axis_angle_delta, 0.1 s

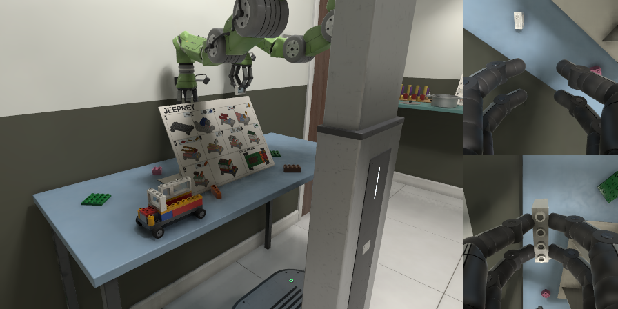R 543 -205 291, 8 0 -100, -99 -9 -8, 10, tips 19 -12 146, 18 13 146, -18 13 146, -18 -12 146. L 533 97 209, -1 0 -100, -60 80 1, 30, tips 18 23 146, 18 -23 146, -18 -23 146, -18 23 147. Base. Camera -432 781 413, 69 -66 -31, -69 -72 0

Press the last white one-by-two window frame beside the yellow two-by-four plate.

right position: -0.2 -0.2 3.1; rotation: -0.04 1.00 -0.03 0.5; gripper: 0.0; thumb: 0.0 1.6 -0.8; index: 0.0 -2.5 -1.3; middle: 0.0 -2.4 -1.2; ring: 0.0 2.4 -1.2
left position: 0.1 -2.2 -3.8; rotation: -0.59 -0.81 -0.02 0.6; gripper: 3.0; thumb: 0.0 0.0 0.0; index: 0.0 0.0 0.0; middle: 0.0 -0.1 0.0; ring: 0.0 0.0 0.0
base: 0.0 0.0 0.0
